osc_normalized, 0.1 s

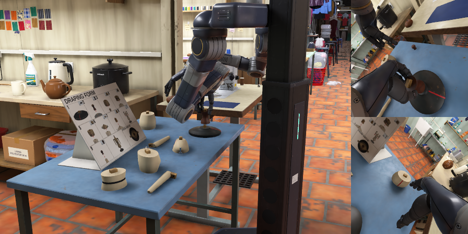R 545 -113 173, 0 0 -100, 77 64 0, 96, tips 15 -12 123, 21 106 124, 4 106 125, -13 107 122, -28 104 102. L 357 -108 112, 0 0 -100, -99 16 0, 38, tips 16 -19 124, 21 -71 125, 4 -72 125, -12 -65 122, -27 -67 109. Base. Camera -770 1260 520, 68 -70 -24, -72 -70 -1

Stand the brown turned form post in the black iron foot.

[0.000, 0.000, 0.000, 0.000, 0.000, 0.000, -1.00, 0.000, 0.000, 0.000, 0.000, 0.000, 0.000, 0.000, 0.000, 0.000, 0.000, 0.000, 0.000, 0.000, 0.000, 0.000, 0.003, 0.004, -0.011, 0.007, 0.003, -0.013, 0.53, 0.000, 0.000, 0.000, 0.000, 0.000, 0.000, 0.000, 0.000, 0.000, 0.000, 0.000, 0.000, 0.000, 0.000, 0.000, 0.000, 0.000, 0.000]
